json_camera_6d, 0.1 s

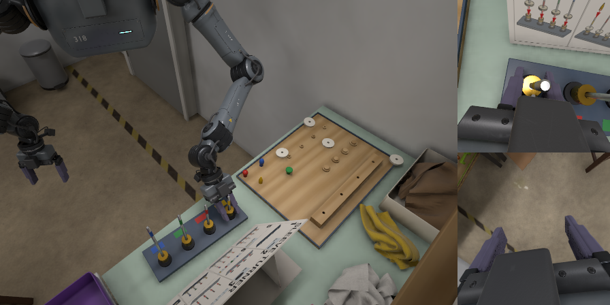R -608 88 984, 4 81 59, -100 7 -3, 94. L 5 193 926, 40 87 28, -79 49 -37, 32. Base. Camera 1632, -2 -64 -77
{"right": {"position": [-0.608, 0.088, 0.984], "rotation": [0.066, 0.583, -0.810, -0.997, 0.071, -0.030], "gripper": 0.094}, "left": {"position": [0.005, 0.193, 0.926], "rotation": [0.460, 0.069, -0.885, -0.791, 0.485, -0.373], "gripper": 0.032}, "base": [0.000, 0.000, 0.000]}

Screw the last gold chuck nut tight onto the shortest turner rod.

{"right": {"position": [-0.608, 0.089, 0.982], "rotation": [0.066, 0.582, -0.811, -0.997, 0.071, -0.030], "gripper": 0.094}, "left": {"position": [0.011, 0.187, 0.929], "rotation": [0.459, 0.068, -0.886, -0.793, 0.480, -0.375], "gripper": 0.032}, "base": [0.000, 0.000, -0.001]}
